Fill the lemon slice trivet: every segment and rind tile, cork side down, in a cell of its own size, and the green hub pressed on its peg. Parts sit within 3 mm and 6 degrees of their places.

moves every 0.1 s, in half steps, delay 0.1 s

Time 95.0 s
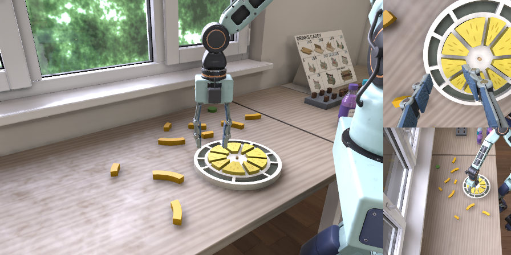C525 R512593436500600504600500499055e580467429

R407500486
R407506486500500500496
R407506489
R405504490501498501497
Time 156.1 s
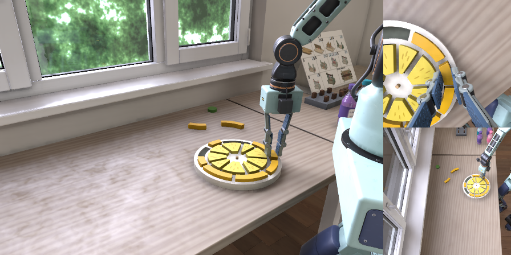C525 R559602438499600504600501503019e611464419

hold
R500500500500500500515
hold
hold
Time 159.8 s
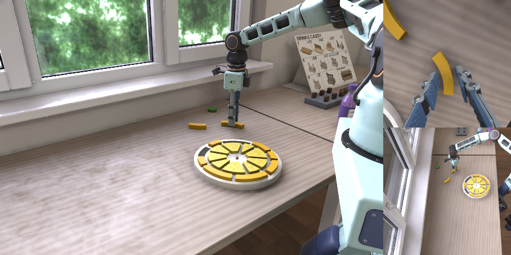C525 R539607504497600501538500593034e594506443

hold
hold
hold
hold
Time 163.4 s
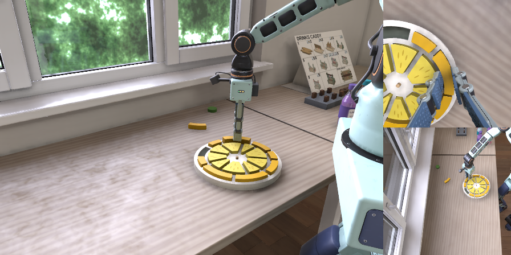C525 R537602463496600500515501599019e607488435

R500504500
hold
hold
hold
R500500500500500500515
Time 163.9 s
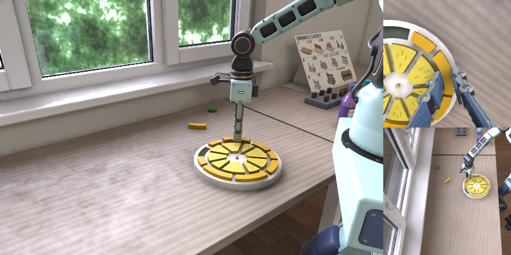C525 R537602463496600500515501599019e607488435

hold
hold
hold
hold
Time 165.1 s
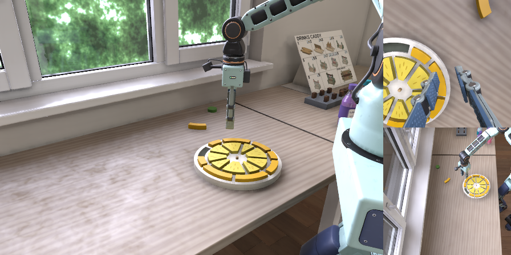C525 R530593472496600500515501599035e603486436

R443504568
R443504568501502501500
R446504565
R447506564
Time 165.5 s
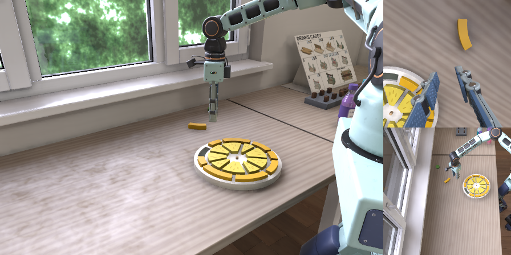C525 R517594486496600499516501599035e589495441

R449510562
R457520551
R469530537503502500500e446532501
R482536522
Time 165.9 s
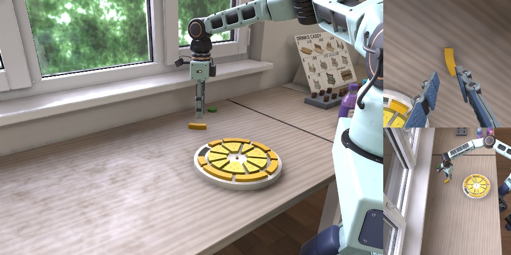C525 R507597498496600499516502599035e573504443

R493534510e483512499
R500530506
R500524503
R500520500
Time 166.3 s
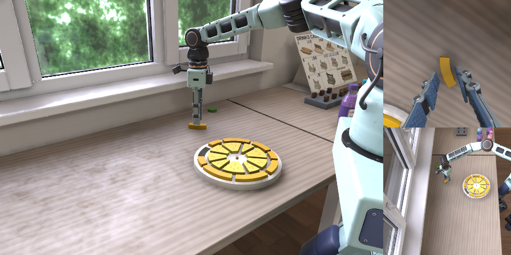C525 R506604500496600500517501599035e567509443

R501514499
R501508499
hold
hold
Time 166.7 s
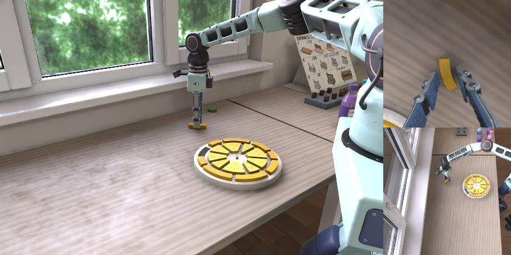C525 R506607500496600500517500599035e568510444

hold
R499498501500500500479
hold
R500500500
hold
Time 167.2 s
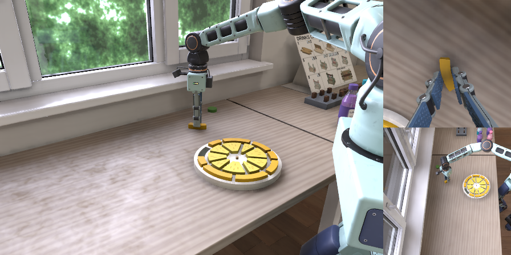C525 R506606500496600500517500599020e567510444

hold
R500502500500500500493
R500502500500500500504
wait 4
R501484499
R499464496500502500500
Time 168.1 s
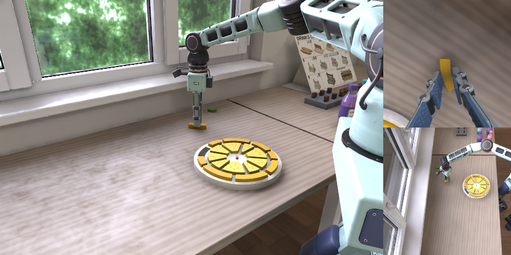C525 R506606500496600500517500599020e567510444

R499450487500512500500
R501454477500526500500
R501466469500532500500
R503478462497534500500
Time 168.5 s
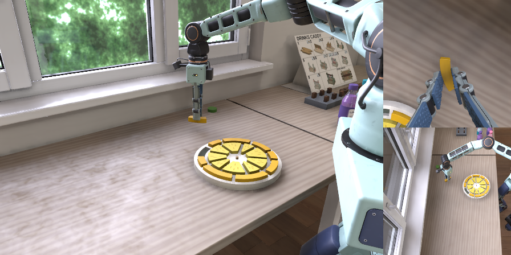C525 R506597497496600501527500596020e570503443

R504488461497536500500
R504492461500538500500
R504496461500536500500
R504496463497536500500
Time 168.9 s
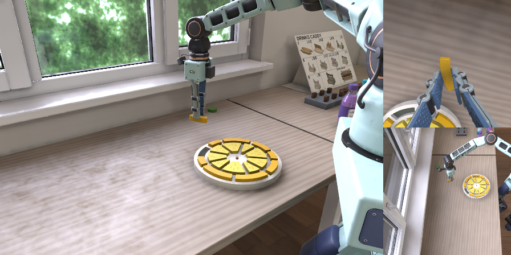C525 R506594488497600503555500584020e575493441

R504498466497536500500
R502500468500536500500
R501500469500536500500
R501498469499536501500
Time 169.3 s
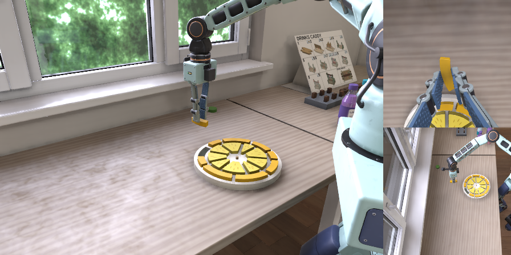C525 R507594481497600503573500568020e577489440

R501498469497536500500
R502498468499536499500
R504498469500534500500e495470486
R502498468500534500500
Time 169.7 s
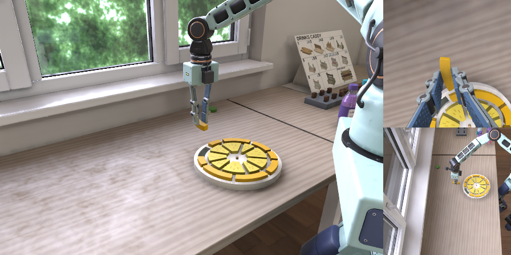C525 R507593474498600503589500545020e577484438

R502498468500536500500
R502498468499536501500
R501498466497536500500
R502500465499536499500e502484493
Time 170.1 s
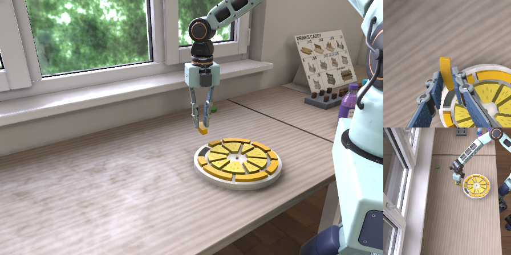C525 R508593467498600504598501519020e576478435

R501500463500536500500e507490496
R503500462500536500500
R503498459500536500500
R501498455500536500500
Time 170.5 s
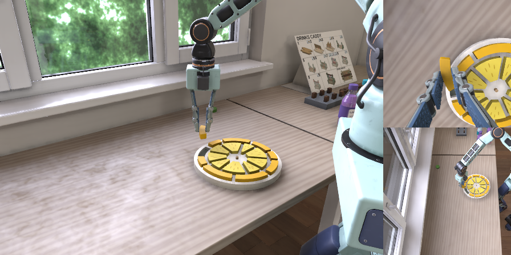C525 R509593459500600504600501492020e577474433

R503504453497536500500
R503510456497532500500e499492496
R501520469500522500500e505510509
R502526484500510500500
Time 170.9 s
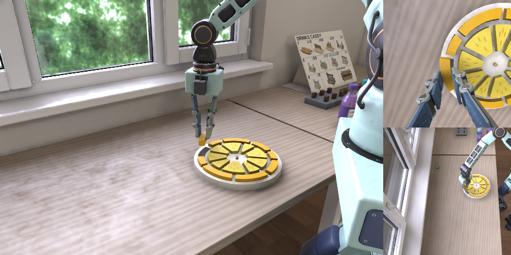C525 R509594449501600503594500466020e575470430

R500524494500504500500
R499518499
R499514499
R500510500
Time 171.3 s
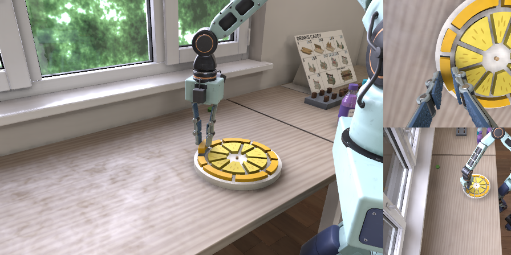C525 R509599447501600503592500461020e574473432

R500508500
R500506500
hold
hold
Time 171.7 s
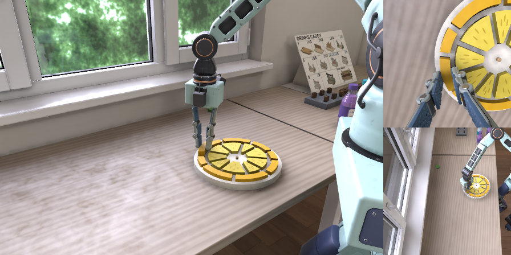C525 R509601447501600504592500461020e574474433

hold
R500502500
R500504500
R499504501e505512506
R499504501
R500504500e511514509
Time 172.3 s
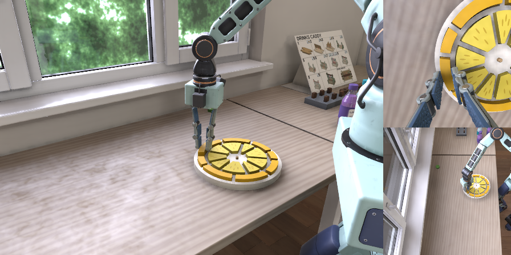C525 R509602447501600504592500461020e574475433

hold
R501502499
hold
hold
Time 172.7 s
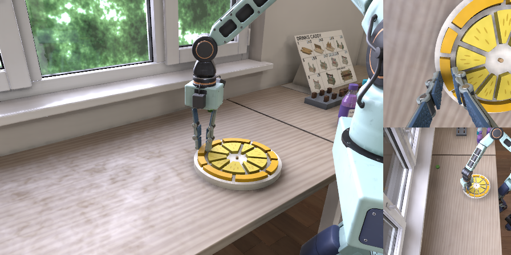C525 R509602447501600504592500461020e575477434

hold
R499500501500498500514
hold
hold
hold
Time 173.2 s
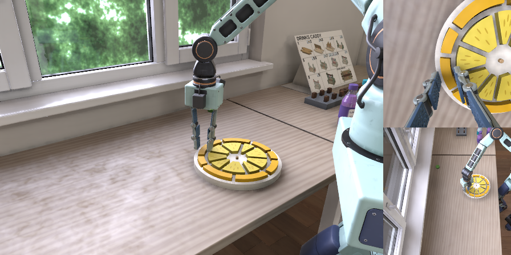C525 R509602447501600504592500462035e575477434

hold
hold
R501484501
R503466506
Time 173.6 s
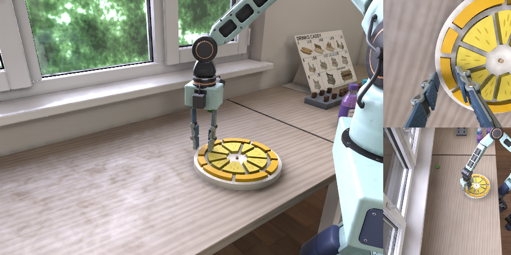C525 R509602447501600504592500462034e575477434

R508460526503494500500
R510464548504490499504
R511474570506486497500
R513486581507482496500
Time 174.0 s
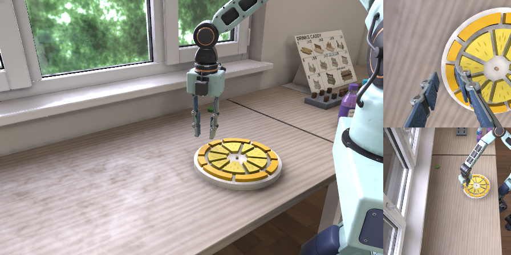C525 R510594455501600506594501467039e579474433

R517494585510478496500
R519498587511476498505
R517500588513474499500
R516502587514472498500
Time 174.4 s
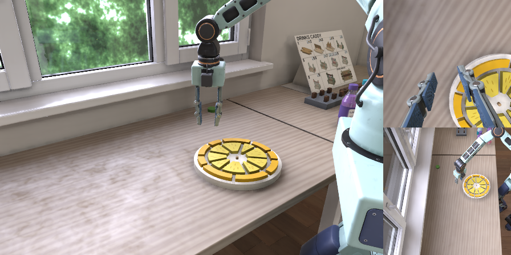C525 R514592473502599513599501483043e581478435

R516500587516472499500
R516500584514472500505
R516500584516470502500
R513498587516470502500
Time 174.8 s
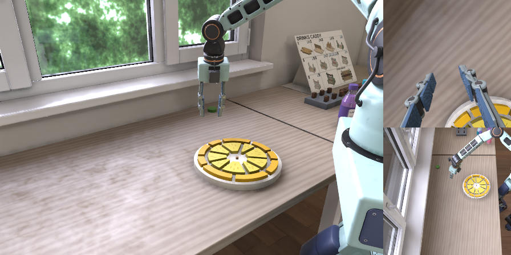C525 R517593492498597523600501505048e584483437

R513498587516472502500
R517498588514472503508
R520498588513474505500
R519498587513476505500
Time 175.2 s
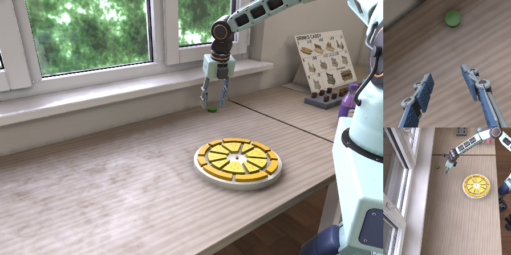C525 R521592512490594531596501527055e588490440

R516502584513476505500
R515504582511478503500
R510514578510482505500
R504522568508484503500
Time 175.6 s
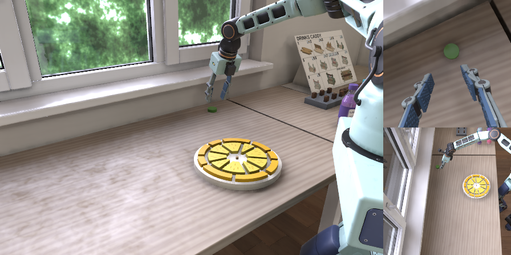C525 R525593530482592536590501544056e590501443

R500534552507490502500
R492540535504494502500
R488536519e469526502
R491526511
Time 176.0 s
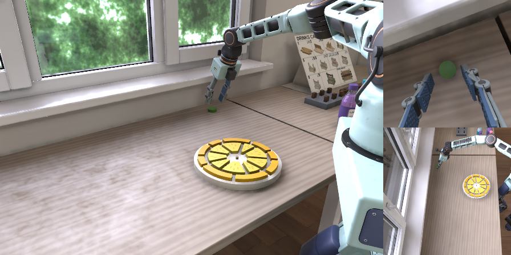C525 R524600540477590537586501550056e585513445

R496510507e487500501
hold
hold
hold
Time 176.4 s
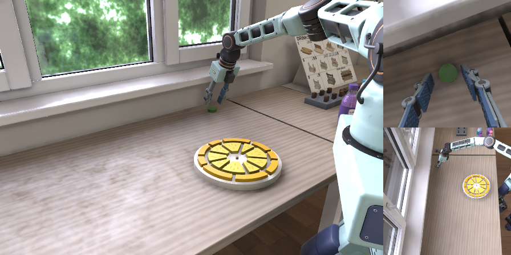C525 R524603541477590537587501550056e581514445

R497512506e476490498
R495522510
R493522510
R496518507
